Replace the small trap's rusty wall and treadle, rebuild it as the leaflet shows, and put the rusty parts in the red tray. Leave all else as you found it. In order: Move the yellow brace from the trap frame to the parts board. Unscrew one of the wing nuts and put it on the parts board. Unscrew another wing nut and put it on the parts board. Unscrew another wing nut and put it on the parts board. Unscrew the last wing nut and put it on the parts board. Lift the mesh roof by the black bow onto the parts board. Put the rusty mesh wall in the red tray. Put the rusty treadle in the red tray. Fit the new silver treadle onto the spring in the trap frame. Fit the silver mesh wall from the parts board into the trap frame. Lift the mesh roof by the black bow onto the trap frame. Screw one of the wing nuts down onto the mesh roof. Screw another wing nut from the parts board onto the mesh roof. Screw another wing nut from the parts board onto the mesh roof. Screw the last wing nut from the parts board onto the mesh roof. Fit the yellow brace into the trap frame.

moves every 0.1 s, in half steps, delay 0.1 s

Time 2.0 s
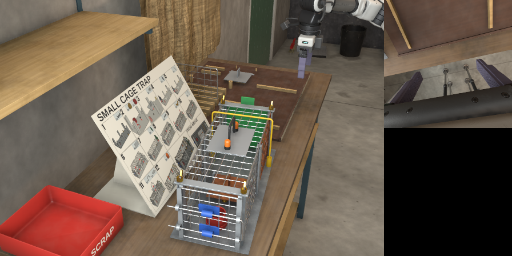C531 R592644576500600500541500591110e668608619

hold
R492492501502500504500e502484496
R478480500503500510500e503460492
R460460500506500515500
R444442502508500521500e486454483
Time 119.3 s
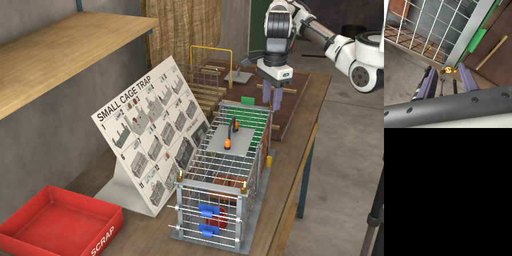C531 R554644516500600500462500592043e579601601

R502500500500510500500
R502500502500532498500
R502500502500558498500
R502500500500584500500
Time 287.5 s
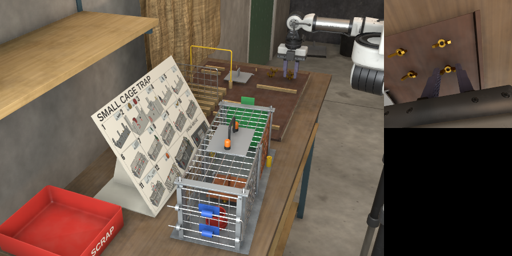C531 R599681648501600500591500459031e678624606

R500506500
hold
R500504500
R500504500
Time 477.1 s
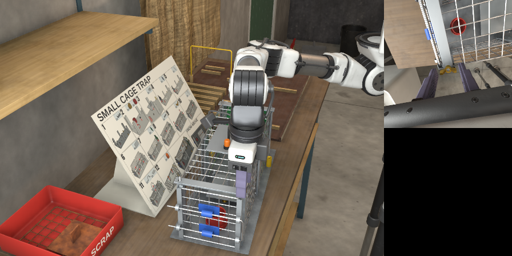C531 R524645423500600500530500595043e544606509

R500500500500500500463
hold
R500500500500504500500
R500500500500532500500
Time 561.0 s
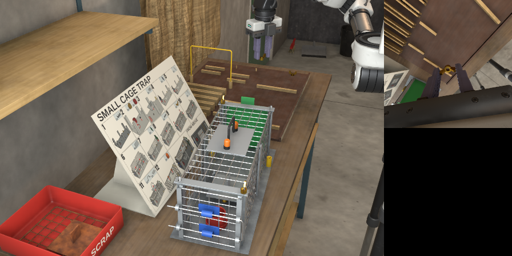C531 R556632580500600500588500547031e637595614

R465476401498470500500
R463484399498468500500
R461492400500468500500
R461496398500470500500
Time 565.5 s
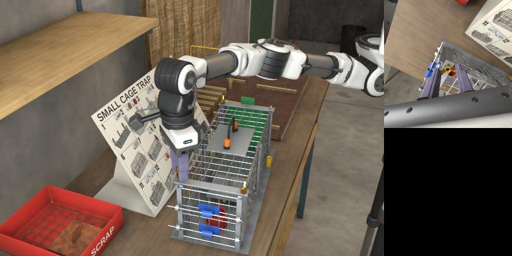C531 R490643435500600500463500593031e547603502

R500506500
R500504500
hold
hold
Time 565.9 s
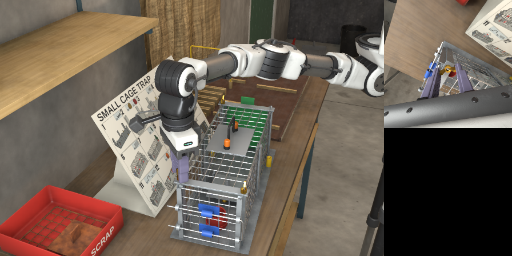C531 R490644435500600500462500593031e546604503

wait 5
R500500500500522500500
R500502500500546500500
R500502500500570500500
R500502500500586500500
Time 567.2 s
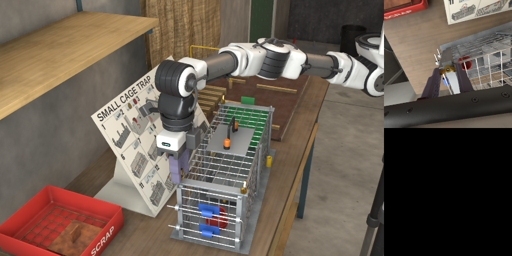C531 R490644434500600500547500588031e547603502

R500502500500598500500
R500502500500598500500
R500502500500598500500
R500502500500596500500
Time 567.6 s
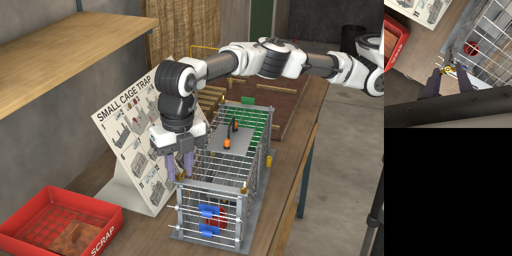C531 R490644434500600500593500537031e547603502

R500502500500596500500
R500502500500598500500
R500502500500598500500
R500502500500598500500
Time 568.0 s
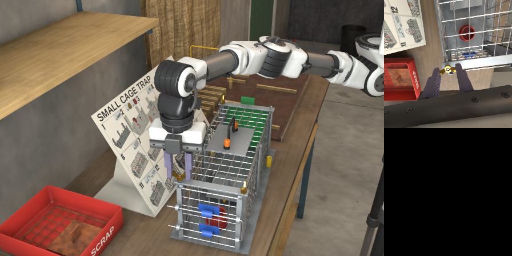C531 R489644434500600500595500470031e547602502

R500502500500598500500
R500502500500598500500
R500502500500598500500
R500502500500598500500
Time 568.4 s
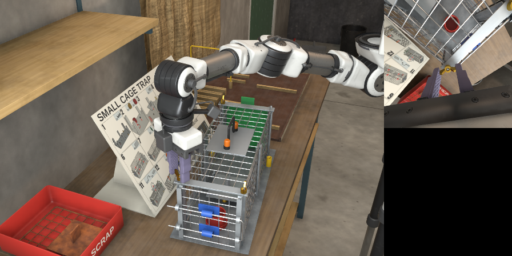C531 R489644434500600500554500416031e547601502

R500502500500598500500
R500500500500594500500
R500502500500580500500
R500502500500560500500
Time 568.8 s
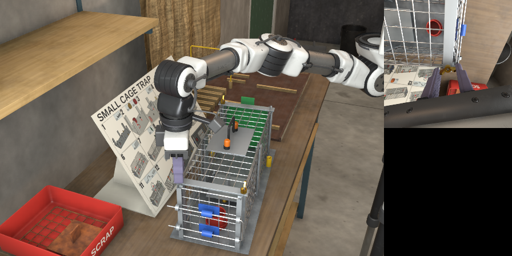C531 R489644435500600500490500401031e548600502

R500502500500534500500
hold
hold
hold
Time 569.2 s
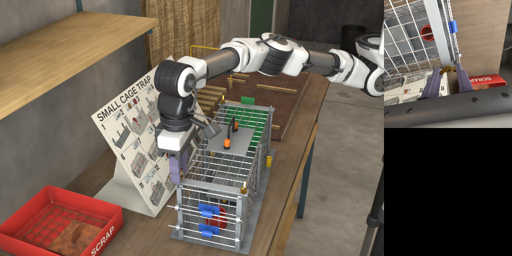C531 R489644435500600500469500405031e548600502

R500502500500500500514
R500502500500500500512
hold
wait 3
R500498500500488500500
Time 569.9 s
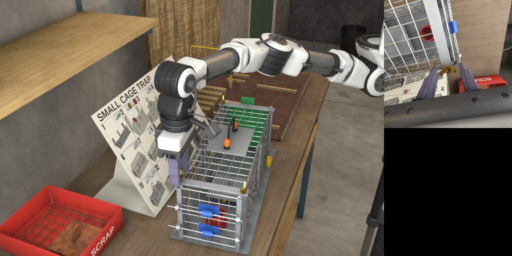C531 R489645434500600500469500405043e548600502

R500498500500464500500
R500500500500436500500
R500500500500412500500
R500500498500398500500
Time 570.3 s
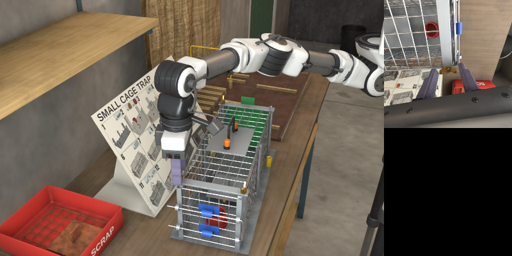C531 R489645435500600500492500400043e548600502

R500500498500392500500
R500502500500390500500
R502502500500390500500
R500500502500390500500
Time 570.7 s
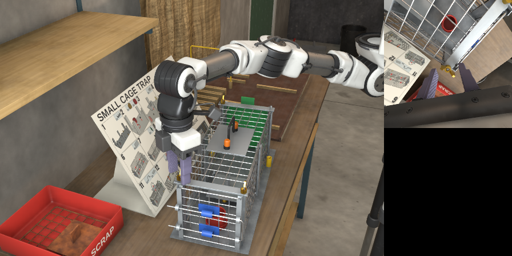C531 R489645434500600500562500422043e547602502

R500500500500390500500
R500500500500390500500
R500500500500390500500
R500500500500392500500
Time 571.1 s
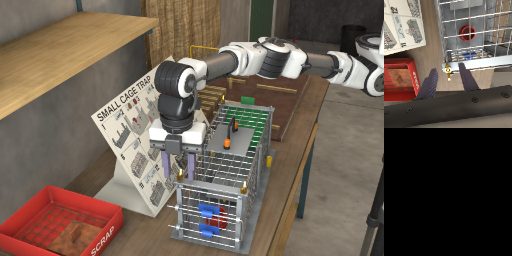C531 R489645434500600500599500488043e547603502

R500500500500392500500
R500500500500390500500
R500500500500390500500
R500500500500400500500
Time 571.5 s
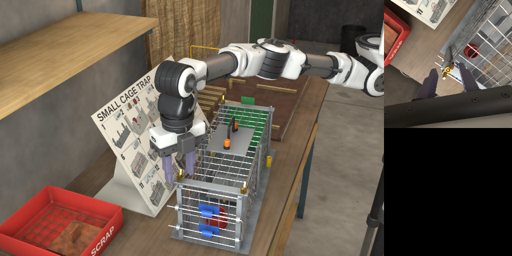C531 R489645434500600500580500561043e546603503

R500500500500420500500
R500500500500446500500
hold
R500500500500494500500
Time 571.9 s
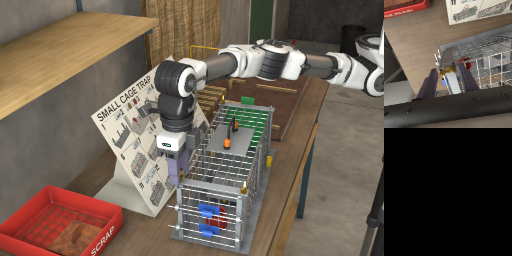C531 R489645434500600500534500594043e546604503

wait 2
R500500500500500500460
R500500500500500500460
R500500500500500500460
hold
R500500500500500500468
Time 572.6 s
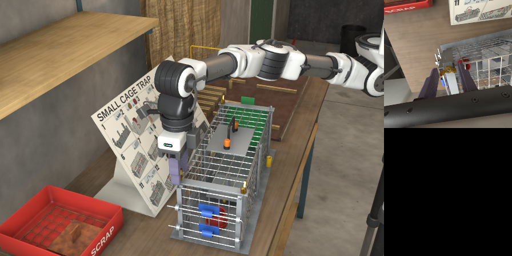C531 R489645434500600500531500595032e546604503

hold
R500500500500512500500
R500500500500536500500
R502500500500564500500
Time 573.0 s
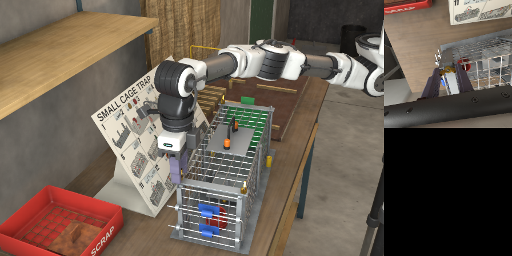C531 R489645434500600499533500594031e546604503

R502500500500588500500
R502500498500602500500e504490498
R502500498500608500500
R502500498500610500500
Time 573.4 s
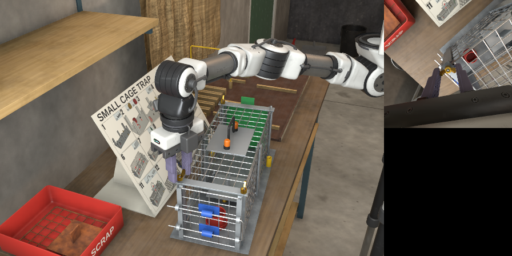C531 R489645435500600500579500562031e546603503

R502500500500610500500
R502500500500610500500
R500500498500610498500
R500500498500610498500
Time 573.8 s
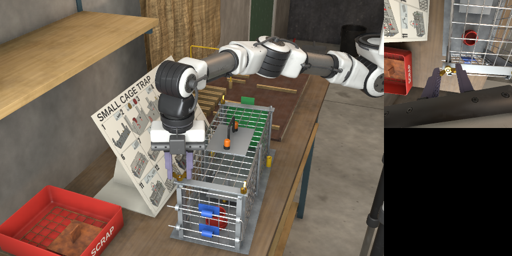C531 R489645435499600500599501489031e547602503

R500500498500610500500
R500500498498610500500
R500500498498610500500
R500500498500610500500
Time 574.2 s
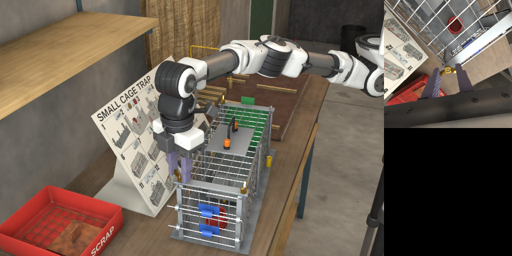C531 R490645435500600500563500422031e547601502

R500500500500610500500
R500500500498598500500
R500500500498580500500
R500500500500554500500
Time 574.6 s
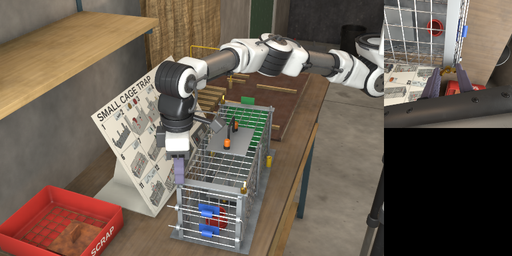C531 R490645434500600500493500400031e548600502

R500500498500526500500
hold
hold
R500500500498500500515
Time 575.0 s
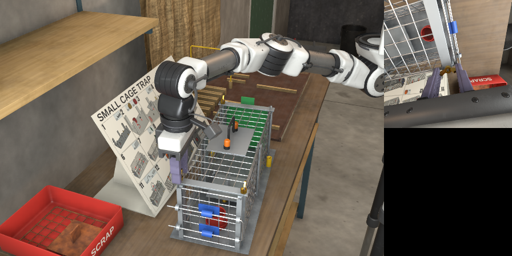C531 R490645434500600500469500405031e548600502

R500500500498500500512
hold
hold
hold
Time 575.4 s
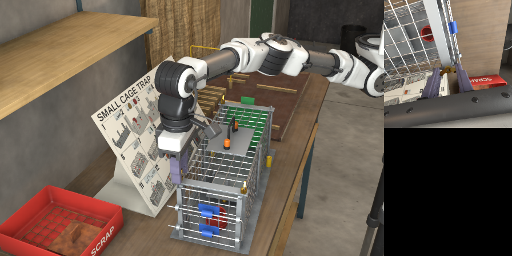C531 R490645434500600500469500405032e548600502

hold
R500500500500496500500
R500500500500476500500
R500500500500450500500
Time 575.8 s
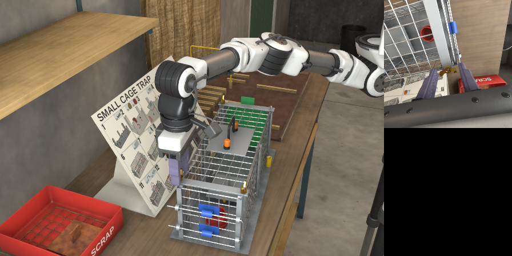C531 R490645434500600500470500405043e548600503

R498500500500422500500
R498500500500404500500
R500500500500394500500
R500500500500390502500
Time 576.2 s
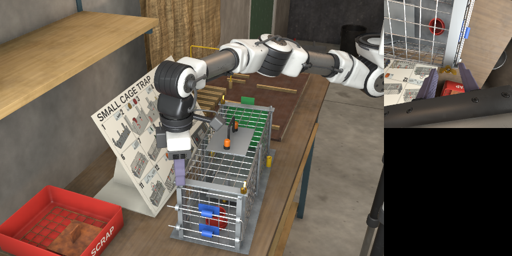C531 R489645434500600500518500402043e547601502

R500500500500390502500
R500500500500390500500
R500500500500390500500
R500500500500390500500
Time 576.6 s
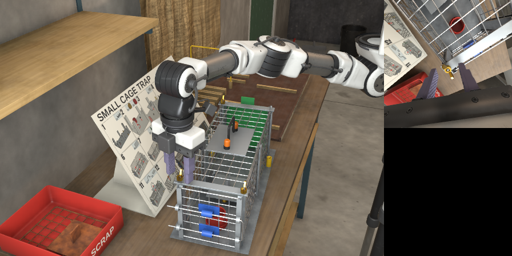C531 R489645434500600500582500443043e547602503

R500500500500390500500
R500500500500392500500
R500500500500392500500
R500500500500390500500
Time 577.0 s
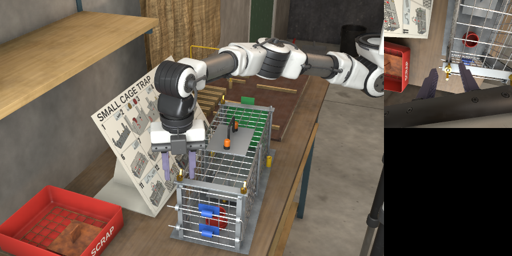C531 R489645434500600500599500517043e547603503

R500500500500390500500
R500500500500394500500
R500500500500410500500
R500500500500432500500
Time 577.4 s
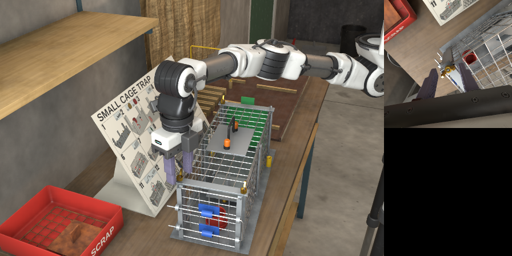C531 R489645434500600500560500580043e546604502

R502500500500462500500
R500500500500486500500
hold
R500500500
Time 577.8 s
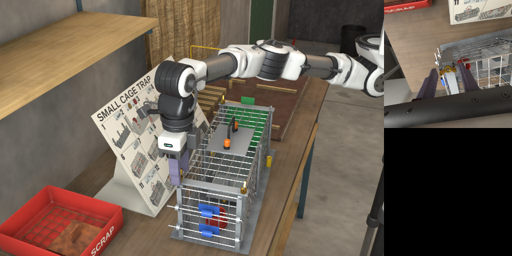C531 R490645434500600500531500595043e546604503

hold
R500500502500500500460
R500500500500500500460
R500500500500500500460
R500500500500500500461
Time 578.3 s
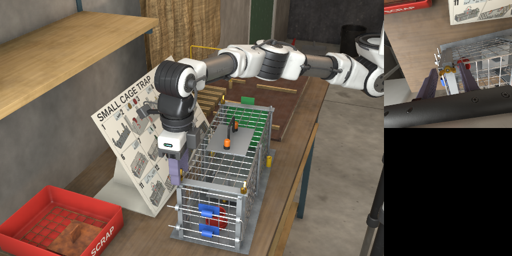C531 R490645435500600500531500595039e546604503

hold
hold
R500500500500504500500
R500500500500524500500
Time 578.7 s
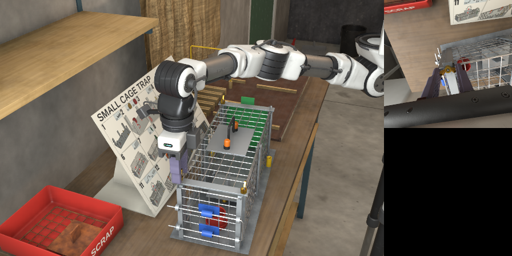C531 R490645434500600499531500595031e546604503

R500500500500548500500
R500500500500576500500
R500500500500596500500e502488502
R500500500500608500500
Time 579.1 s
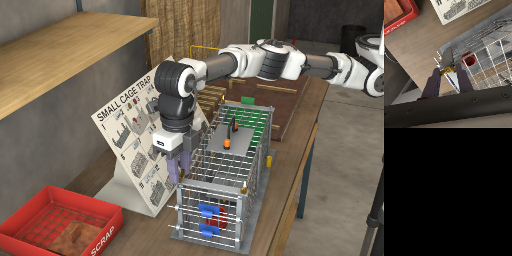C531 R490645434500600499566500575031e546604503

R500500500500610500500
R500500500500610500500
R502500500500610500500
R502500500500610500500
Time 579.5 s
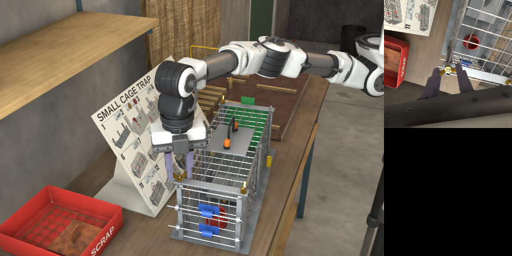C531 R490645434500600500600500508031e547602503

R500500500500610500500
R500500500500608500500
R500500500500608498500
R500500500500610498500
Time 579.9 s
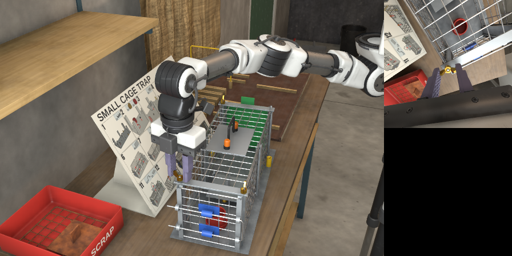C531 R489645434500600500577500436031e547601503

R500500500500610500500
R500500498500610500500
R502500498500606500500
R502500498500590500500
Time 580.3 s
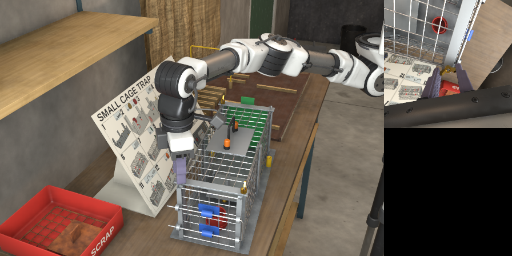C531 R489645434500600500510500401031e548600502

R502500498498568500500
R502500498498540500500
hold
hold
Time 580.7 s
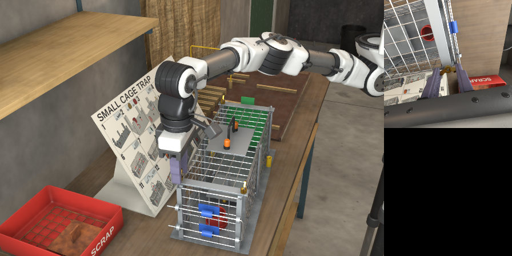C531 R489645434500600500469500405031e548600502

hold
R502500498500498500514
R502500498500498500512
hold
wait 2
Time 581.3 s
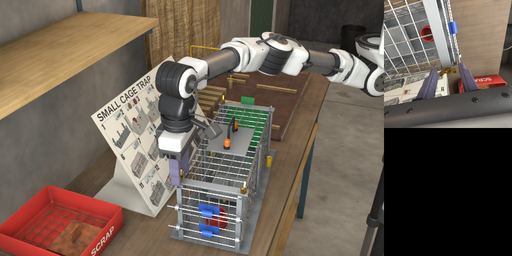C531 R490645434500600500469500405044e548600502

hold
R498500500500488500500
R500500500500466500500
R500500500500436500500
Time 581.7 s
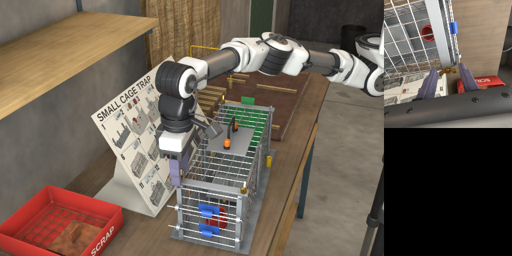C531 R489645434500600500475500403043e548600502

R500502502500410500500
R498502502500396500500
R500500502500392500500
R500500500500392500500
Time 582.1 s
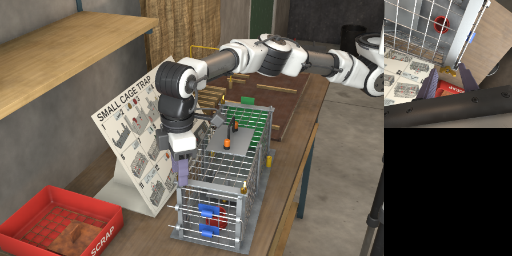C531 R490645434500600500537500407043e547601503

R500500500500390500500
R500500498500390500500
R500500500500390500500
R500500500500390500500
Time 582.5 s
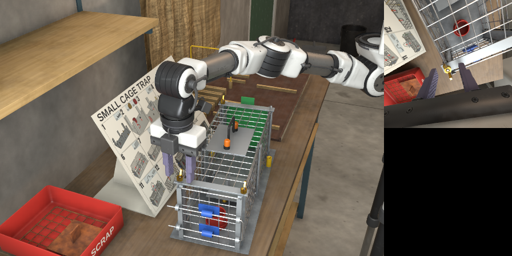C531 R490645434500600500591500460043e547602503

R498500500500390500500
R498500500500392500500
R500500500500392500500
R500500500500390500500
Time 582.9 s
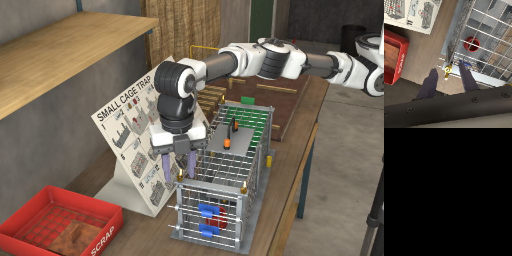C531 R489645434500600500594500535043e547603502

R500500500500390500500
R500500500500400500500
R500500500500420500500
R500500500500446500500
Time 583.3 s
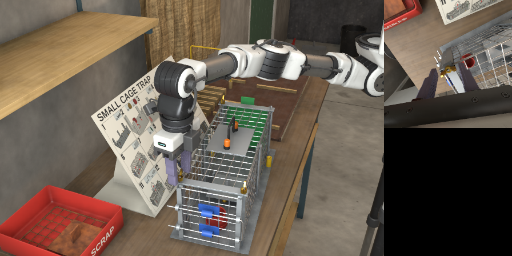C531 R489645434500600500546500589043e546604502

hold
hold
R500500500500500500500
hold
hold
R500500500500500500460
R500500500500500500460
R500500500500500500460
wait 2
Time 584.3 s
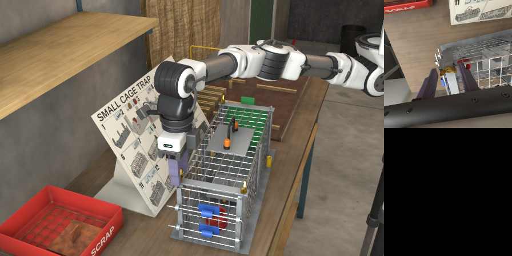C531 R489645434500600500531500595043e546604502

hold
R500500500500500500461
hold
R500500500500514500500
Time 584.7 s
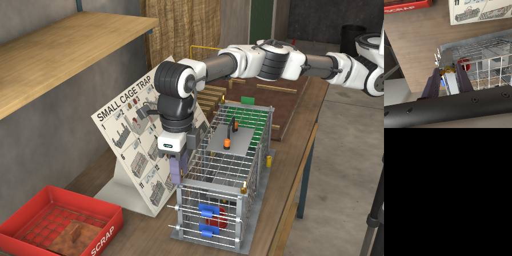C531 R489645434500600500531500595031e546604502

R500500500500536500500
R500500500500564500500
R500500500500588500500
R500500500500602500500
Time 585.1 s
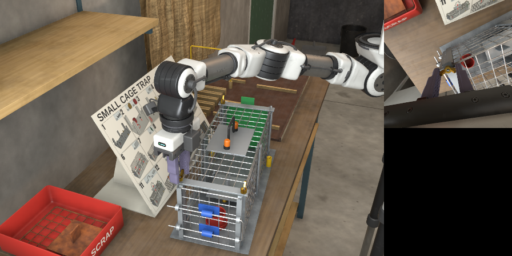C531 R489645434500600500559500581031e546604503

R500500500500608500500
R500500500500610500500
R500500498500610500500
R500498498500610500500
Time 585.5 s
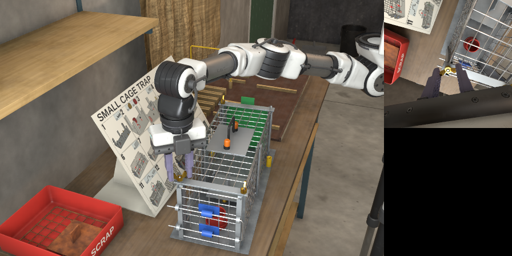C531 R489645434500600500598500518031e546603503

R500498500500610500500e504488500
R500498500500610500500
R500500500500610500500
R500500500500610500500
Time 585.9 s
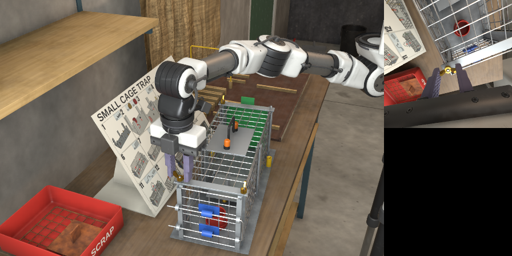C531 R490645434500600500583500444031e547602503

R500500500500610500500
R500500500500610500500
R500500500500610500500
R500500500500598500500
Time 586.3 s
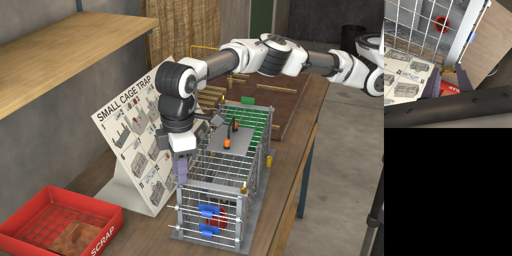C531 R490645434500600500519500402031e547601503

R500500500500580500500
R500500500500554500500
R500500500500526500500
hold
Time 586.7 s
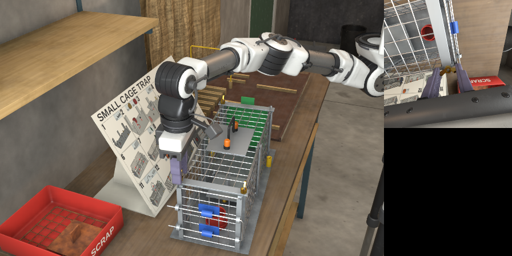C531 R490645434500600500470500405031e548600502

hold
R500500500500500500514
R500500500500500500512
hold
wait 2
